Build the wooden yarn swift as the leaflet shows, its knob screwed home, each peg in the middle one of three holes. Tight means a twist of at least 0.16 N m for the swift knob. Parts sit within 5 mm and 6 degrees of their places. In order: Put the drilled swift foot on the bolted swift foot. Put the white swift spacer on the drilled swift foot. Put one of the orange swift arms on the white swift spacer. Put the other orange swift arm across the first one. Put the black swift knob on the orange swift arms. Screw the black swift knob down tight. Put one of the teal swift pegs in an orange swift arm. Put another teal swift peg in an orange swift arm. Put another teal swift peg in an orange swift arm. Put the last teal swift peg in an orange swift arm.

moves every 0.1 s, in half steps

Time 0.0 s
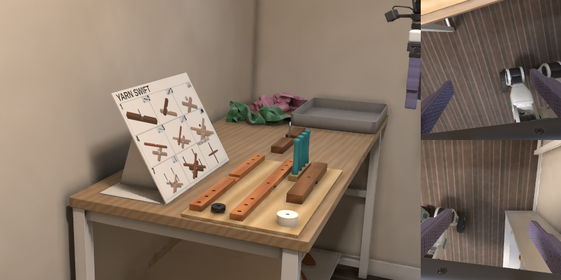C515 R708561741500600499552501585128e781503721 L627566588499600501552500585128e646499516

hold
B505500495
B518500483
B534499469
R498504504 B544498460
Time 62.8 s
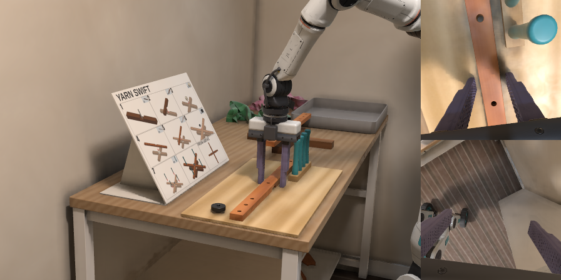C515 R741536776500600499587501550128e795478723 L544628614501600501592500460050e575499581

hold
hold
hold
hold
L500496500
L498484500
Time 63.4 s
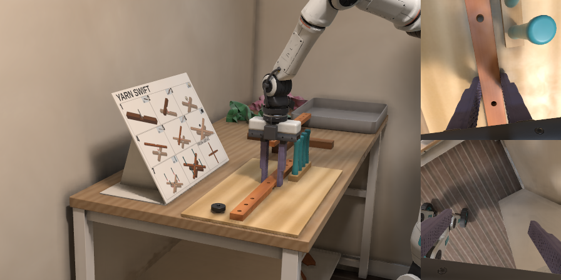C515 R741536776500600499587501550128e795478723 L544627614501600501592500460032e575499581

L498466500
L500448502
L500434502
L500434500
L500448498
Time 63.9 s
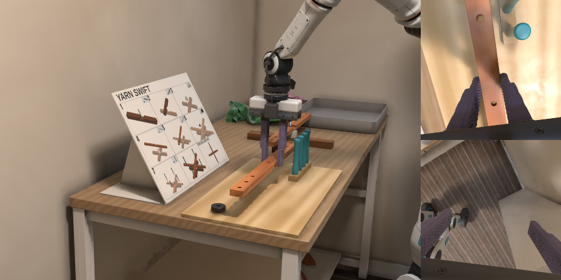C515 R741536776500600499587501550128e795478723 L544612614500600501592500460032e580488580

L502472498
L500490500
hold
hold
L500500500
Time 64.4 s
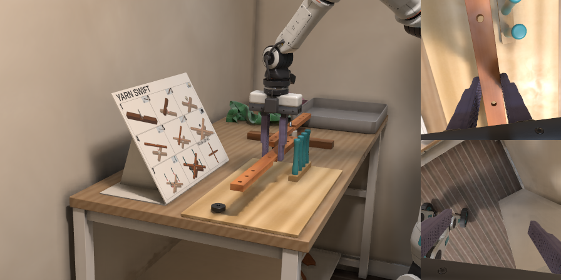C515 R741536776500600499587501550128e795478723 L544610614501600501592500460032e582486579

Le501506492
Le507514479
Le507524473
Le509526471
Le509526473
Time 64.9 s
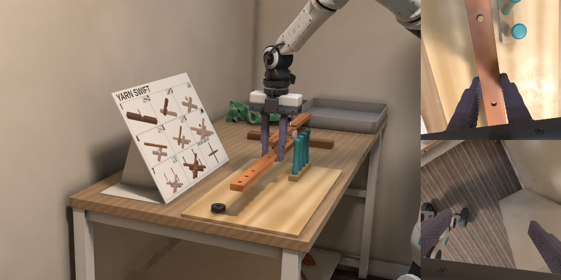C515 R741536776500600499587501550128e795478723 L544610614501600501592500460032e584491574

Le509526475
Le507526479
Le509526479
Le508526481
Le508526481
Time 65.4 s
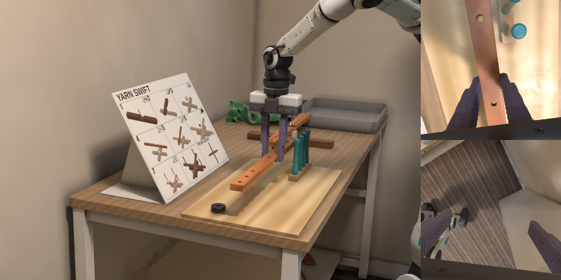C515 R741536776500600499587501550128e795478723 L544610614501600501592500460032e586498568

L500498500e508528481
L500488504e508516487
L501474510500498500500
L507466527500490500500
L512466552500480500500
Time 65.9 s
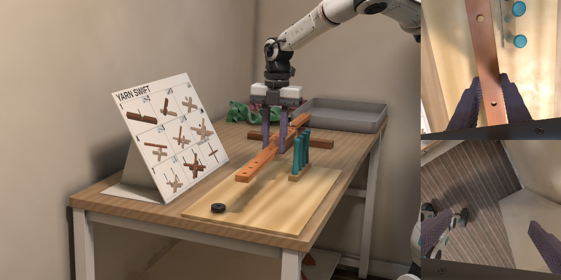C515 R741536776500600499587501550128e795478723 L545604618500600501594500465032e588501565

L515468574498472500500
L518468589500468500500
L519470597500466500500
L520476601502464500500
L518482601502464500500
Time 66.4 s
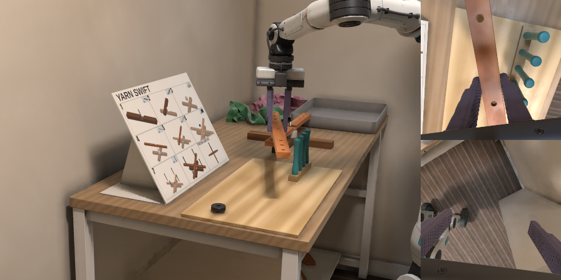C515 R741536776500600499587501550128e795478723 L550597643500600501600500497032e578509573

L518486601500464498500
L514490602500464498500
L512492604502464500500
L512492602502464502500
L515494598500464502500e473544589
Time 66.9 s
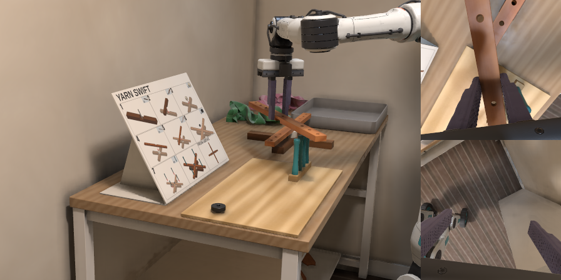C515 R741536776500600499587501550128e795478723 L553594670500600501595500531032e567526593

L517496599500464500500e481540594
L517496599502464500500e487534593
L521498597502464500500e495534594
L523496599502464500500e500526599
L520498601500464500500
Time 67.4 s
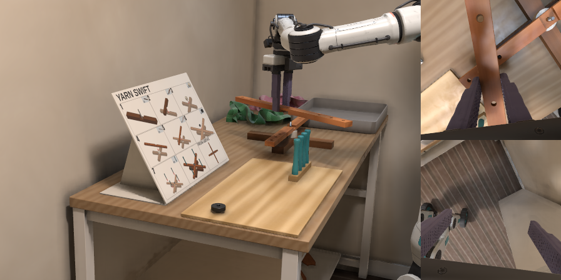C515 R741536776500600499587501550128e795478723 L558594694500600501580499560032e564535620

L517502599500466502500
L517504597502466502500
L517506597502464500500
L517516597502464500500
L517530597502466502500
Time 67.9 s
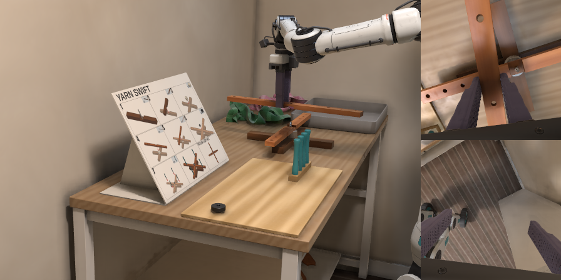C515 R741536776500600499587501550128e795478723 L564597723500600500552500585032e571538648

L514546582502472502500
L511556562502480500500
L504552535502490500500
L498540514502496500500
L496524504
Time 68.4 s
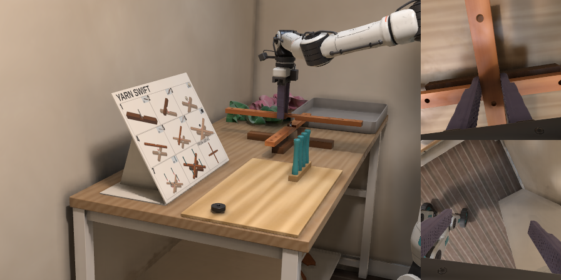C515 R741536776500600499587501550128e795478723 L566609734500600500540500591032e580542662

L498514498
L500506498
L500504498
hold
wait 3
L500502500500498500500
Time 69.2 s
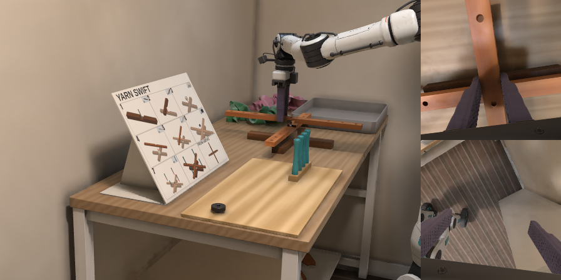C515 R741536776500600499587501550128e795478723 L566611734500600501541500591032e580543661

L500504500
L500506500
L500504500
L500504500
L500502498
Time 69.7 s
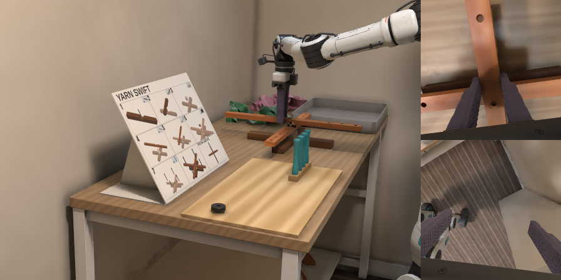C515 R741536776500600499587501550128e795478723 L566612734499600501540500592032e580544661

L500502498
L500504500
L500508502496500500500
L500510504494500497500
L500508504494500497500
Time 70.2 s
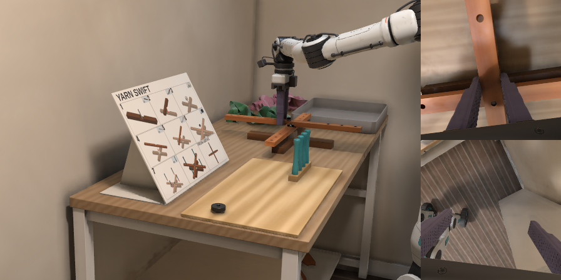C515 R741536776500600499587501550128e795478723 L566614734500600498540502592032e582544664

L500508502496500498500
L500508502
L500506502
hold
L500500500
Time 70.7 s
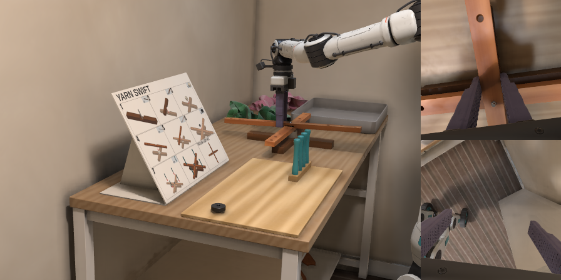C515 R741536776500600499587501550128e795478723 L566616734502600496540503592032e584543666

L500502498
L502502496
L503502494
L503502494
L500506498502500500500
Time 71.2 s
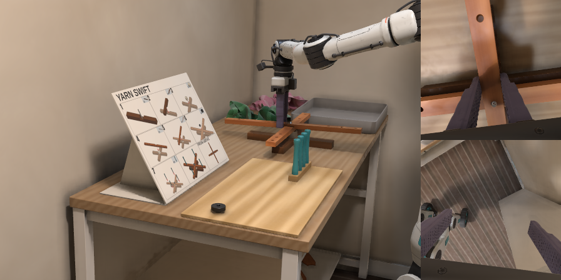C515 R741536776500600499587501550128e795478723 L566616734501600497540502592032e583544664

L500510500504500502500
L500508502506500503500
L500508502504500502500
L500506502
hold
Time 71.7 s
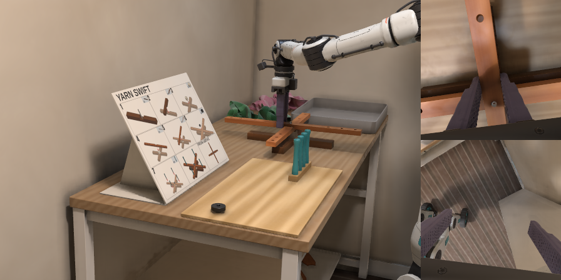C515 R741536776500600499587501550128e795478723 L566616734500600500540500592032e582545662

hold
hold
L498506500502500496500
L496506500505500493500
hold
hold
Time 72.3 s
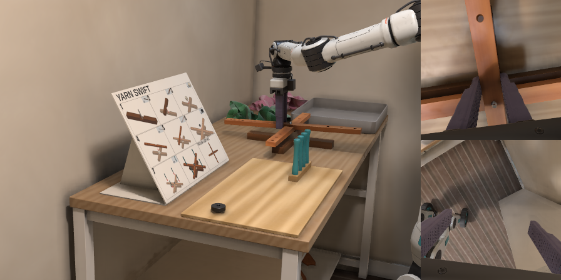C515 R741536776500600499587501550128e795478723 L566617734504600502540496592032e581546661

L500498500500500500500
L504500500
L506502503
L506502503
L504502500500500500500
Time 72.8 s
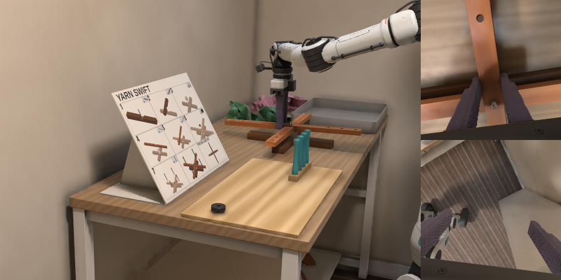C515 R741536776500600499587501550128e795478723 L566618734503600502540497592032e581546661

L502504500500500504500
L500504500497500506500
L500502500498500504500
L500502500498500502500
hold
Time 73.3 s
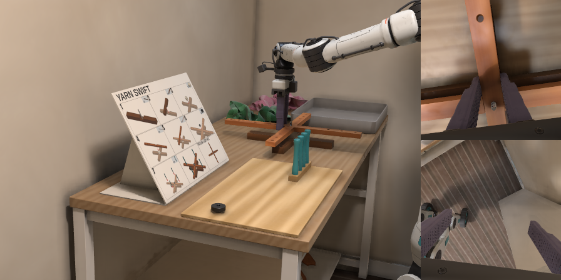C515 R741536776500600499587501550128e795478723 L566618734500600500540500592032e582546662

L500502500
hold
hold
L500502500500500500514
L500502500500500500513
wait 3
